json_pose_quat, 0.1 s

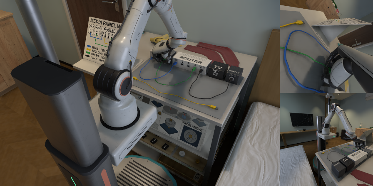R 671 151 29, 38 3 -93, 0 100 4, 0, tips 26 55 153, 28 76 155, 9 64 89, -14 60 79, -31 59 72. Base. Camera -373 -469 797, 59 48 -65, 58 -81 -8
{"arm": {"position": [0.671, 0.151, 0.029], "rotation": [0.191, 0.004, 0.981, 0.018], "gripper": 0.000, "thumb": [0.026, 0.055, 0.153], "index": [0.028, 0.076, 0.155], "middle": [0.009, 0.064, 0.089], "ring": [-0.014, 0.060, 0.079], "little": [-0.031, 0.059, 0.072]}, "base": [0.000, 0.000, 0.000]}

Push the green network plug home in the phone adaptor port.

{"arm": {"position": [0.681, 0.149, 0.030], "rotation": [0.191, 0.006, 0.981, 0.018], "thumb": [0.027, 0.073, 0.144], "index": [0.030, 0.059, 0.145], "middle": [0.009, 0.063, 0.090], "ring": [-0.015, 0.060, 0.079], "little": [-0.030, 0.059, 0.072]}}
